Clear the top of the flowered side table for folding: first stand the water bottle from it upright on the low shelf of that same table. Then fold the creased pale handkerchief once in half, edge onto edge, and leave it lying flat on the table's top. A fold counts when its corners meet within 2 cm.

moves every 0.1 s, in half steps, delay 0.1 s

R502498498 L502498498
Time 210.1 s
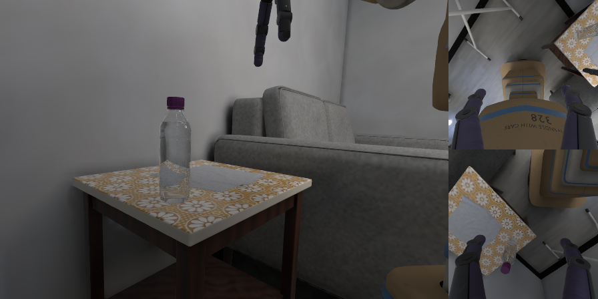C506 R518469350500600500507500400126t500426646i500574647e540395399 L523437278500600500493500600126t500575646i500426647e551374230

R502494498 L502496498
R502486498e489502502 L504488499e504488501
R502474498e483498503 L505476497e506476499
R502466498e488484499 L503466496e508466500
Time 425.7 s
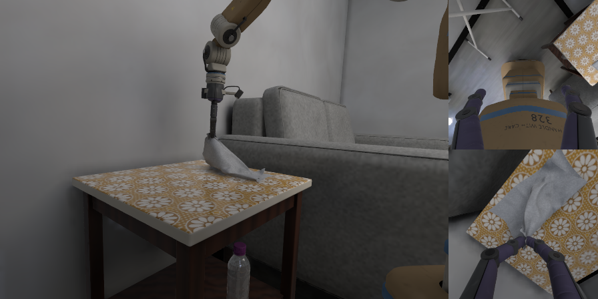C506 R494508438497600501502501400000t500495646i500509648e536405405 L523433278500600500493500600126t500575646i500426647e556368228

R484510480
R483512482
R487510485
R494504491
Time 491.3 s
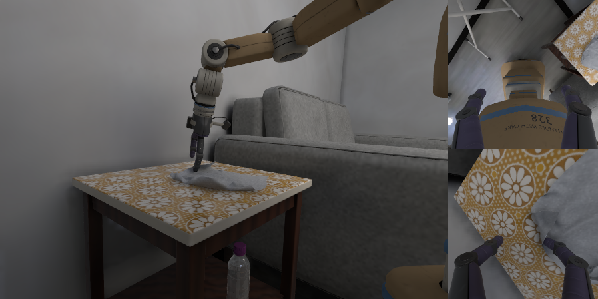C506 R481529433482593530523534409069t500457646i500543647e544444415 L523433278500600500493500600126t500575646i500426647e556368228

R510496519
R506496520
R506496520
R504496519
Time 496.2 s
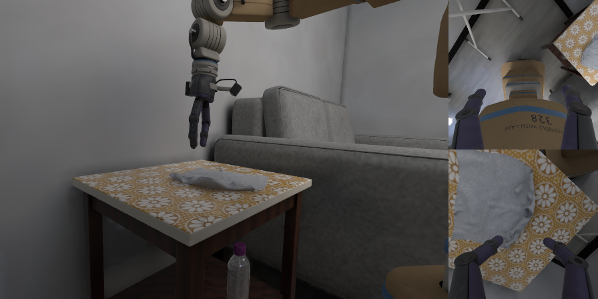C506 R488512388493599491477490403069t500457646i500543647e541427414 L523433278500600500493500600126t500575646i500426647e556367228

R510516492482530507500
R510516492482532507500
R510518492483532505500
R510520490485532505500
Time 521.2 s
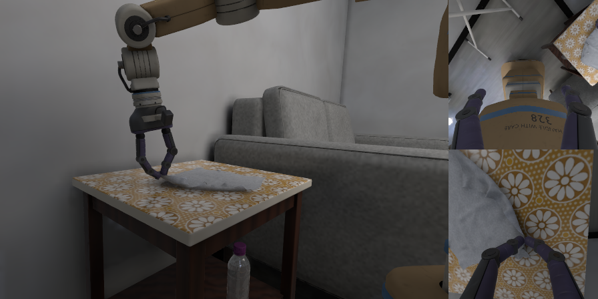C506 R466530386515598513425519436000t500494647i500509648e505438372 L523433278500600500493500600126t500575646i500426647e556368228

R501506494502486498500
hold
hold
hold
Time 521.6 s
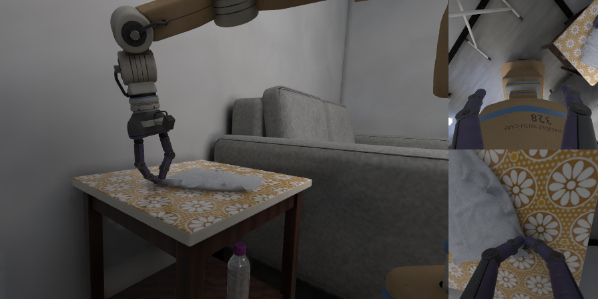C506 R466531385515598515430521432000t500494647i500509648e505439371 L523433278500600500493500600126t500575646i500426647e556368228

hold
hold
R506496499
hold
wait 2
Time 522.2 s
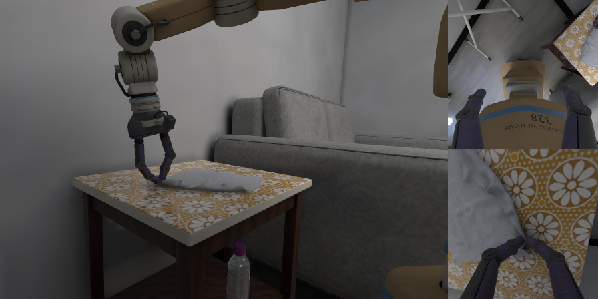C506 R466531385515598515430521432000t500494647i500509648e505439371 L523433278500600500493500600126t500575646i500426647e556368228

Rt500505497i500491496
Rt500494499i500502498
Rt500482499i500514499
Rt500480499i500519499
Rt500484500
Ri500509500
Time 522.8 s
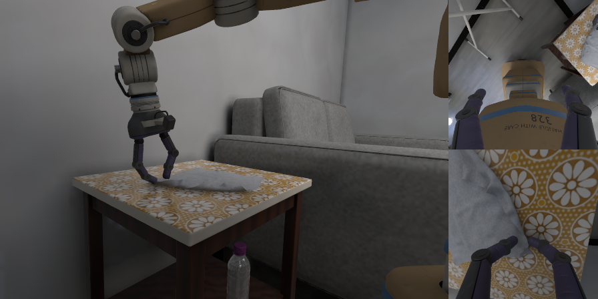C506 R466531385515598515430521432024t500479646i500519647e505439371 L523433278500600500493500600126t500575646i500426647e556368228

hold
hold
R504488499
R504472499
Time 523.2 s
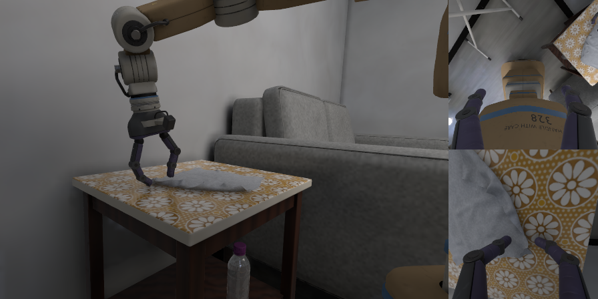C506 R466531385515598515430521432040t500471646i500528647e505439371 L523433278500600500493500600126t500575646i500426647e556368228

R512462501498494502500
R522458503491484504500
R527460506486474507500
R529468506486470507500
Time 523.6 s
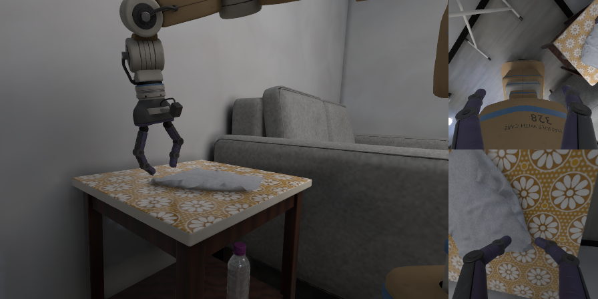C506 R469523386510599511437515424040t500471646i500528647e510431384 L523433278501600500493500600126t500575646i500426647e556368228

R532474505486470507500e542472564
R530476504484468507500e543476556
R532476505484468507500
R529476506484470509500
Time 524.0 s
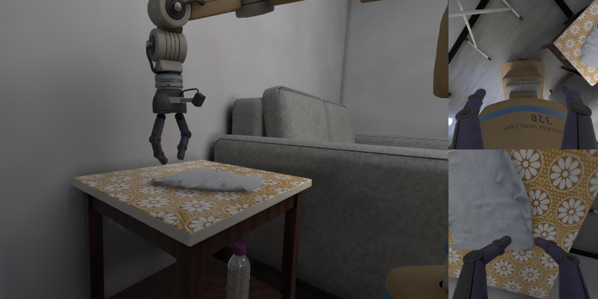C506 R474519387503600503453505412040t500471646i500528647e517426395 L523433278501600500493500600126t500575646i500426647e556368228

R527478506486472507500
R524482503489476506500
R516486501491484504500
R508492500496492501500
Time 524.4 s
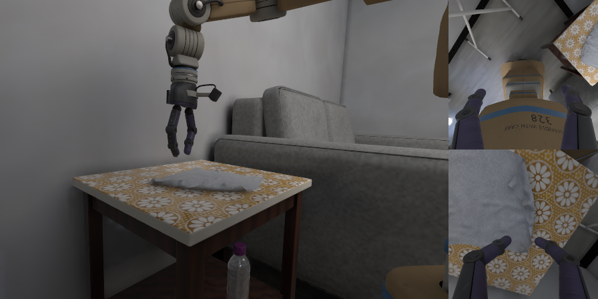C506 R479516388498600494470494405040t500471646i500528647e527424404 L523433278501600500493500600126t500575646i500426647e556367228

hold
hold
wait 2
R502496500
R500496500
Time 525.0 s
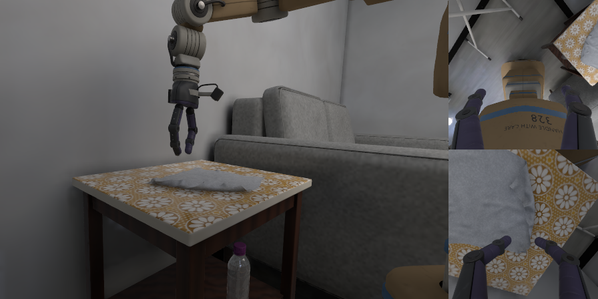C506 R479516388498600493472493404040t500471646i500528647e528424406 L523433278500600500493500600126t500575646i500426647e556367228

hold
hold
hold
R521506496502502500500t500503499i500496499
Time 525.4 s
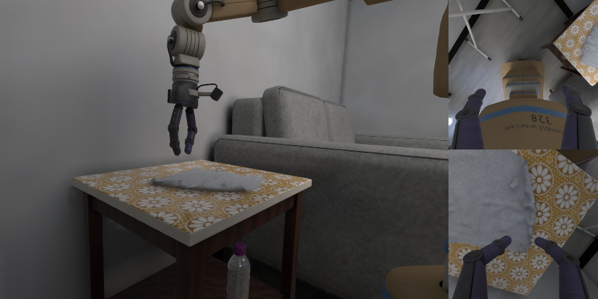C506 R479516388498600493472493404040t500471646i500528647e528424405 L523433278500600500493500600126t500575646i500426647e556367228

R542514496504502501500t500511497i500485496
R558520496504504499500t500504499i500495499
R564520495504504499500t500512497i500484495
R566522496505504497500t500498501i500504502
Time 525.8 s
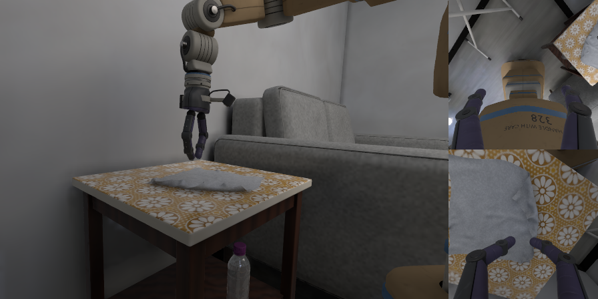C506 R488519387499600496470495405024t500478645i500519645e532426409 L523433278501600500493500600126t500575646i500426647e556367228

R564522495507504497500t500497502
R556520495
R546516495504502499500i500504501
R527508497
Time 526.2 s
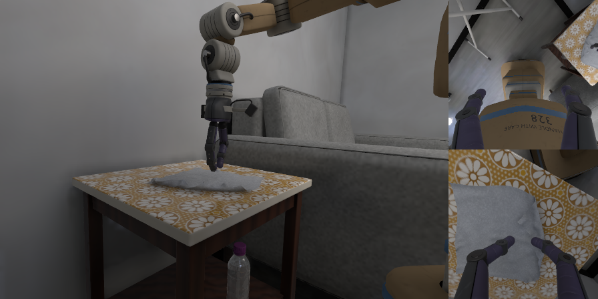C506 R500524387499600499468499405028t500477646i500522646e539429413 L523433278501600500493500600126t500575646i500426647e556367228

R511500498
hold
hold
R510506500500498500500
R518514502500494500500
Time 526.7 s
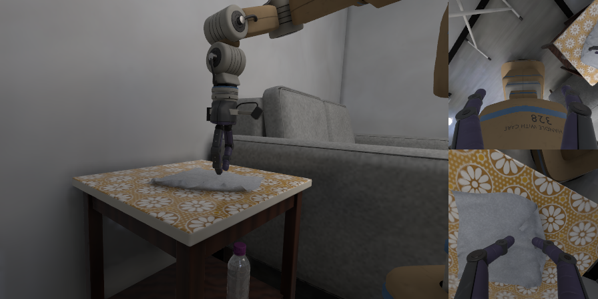C506 R502525387500600500468500405029t500477646i500523646e540430414 L523433278500600500493500600126t500575646i500426647e556367228

R520520502498492500500
R518522502
R510522500500498500500
R506520499
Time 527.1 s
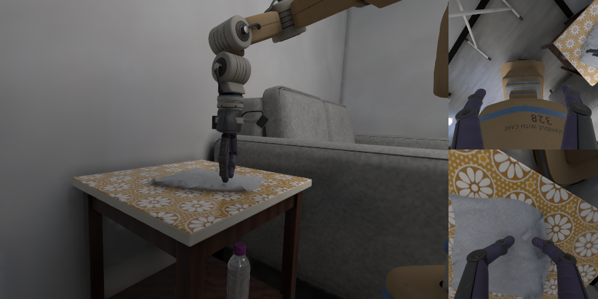C506 R506531387500600500472500404029t500477646i500523646e542432415 L523433278500600500493500600126t500575646i500426647e556367228

R502510500
R502502500
hold
R500496498
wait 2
R500496498
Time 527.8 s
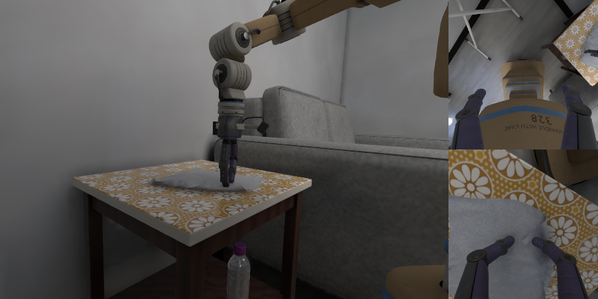C506 R506533387500600500472500404029t500477646i500523646e541433415 L523433278500600500493500600126t500575646i500426647e556367228

hold
R500496498
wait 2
R501496496t500506500i500496500
R500496492
R498498489t500506500i500496500
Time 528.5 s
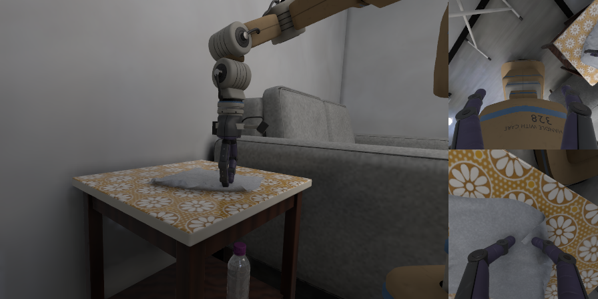C506 R506533387500600500472500404025t500480646i500521646e541433414 L523433278500600500493500600126t500575646i500426647e556367228

R498498489i500496500
Rt500502500i500496500
Rt500505498i500494498
R502496498t500501500i500498500
